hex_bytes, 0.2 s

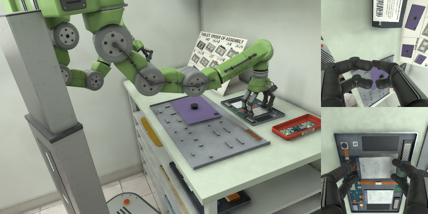R 363 516 910, 0 100 0, -94 0 -35, 74, tips 19 -45 147, 18 45 147, -18 45 147, -18 -45 147. L -113 362 1244, 49 87 -1, 86 -48 19, 0, tips 0 0 147, 18 -11 108, -18 -11 108, -18 11 109. Base. Camera 540, -6 45 89, 99 12 0

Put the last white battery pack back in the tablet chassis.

8077FC8068008008006BE8008218008007DE8008007DE800800821800800800800800800800FFF800800800800800800800800800800800800800800800
